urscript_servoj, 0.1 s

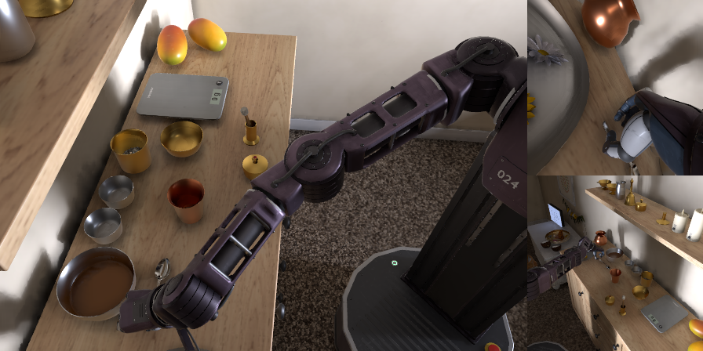R joints 77 17 -93 29 -131 64 -126, 680 -286 817, -16 -25 -96, 84 -54 0, 9, tips 14 24 91, 15 55 92, 6 36 62, -9 34 55, -18 32 50. Torso joints 616. Camera 692 42 1553, -40 -48 -78, -77 64 0
servoj([1.3439, 0.3001, -1.6305, 0.5102, -2.2870, 1.1161, -2.1934])
rq_move(227)
set_thumb([0.014, 0.024, 0.091])
set_index([0.015, 0.055, 0.092])
set_middle([0.006, 0.036, 0.062])
set_ring([-0.009, 0.034, 0.055])
set_little([-0.018, 0.032, 0.050])
set_torso([0.616])

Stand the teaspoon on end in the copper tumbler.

servoj([1.3376, 0.2928, -1.6306, 0.4910, -2.2874, 1.1031, -2.1976])
set_middle([0.006, 0.036, 0.061])
set_ring([-0.009, 0.033, 0.054])
set_little([-0.018, 0.032, 0.049])
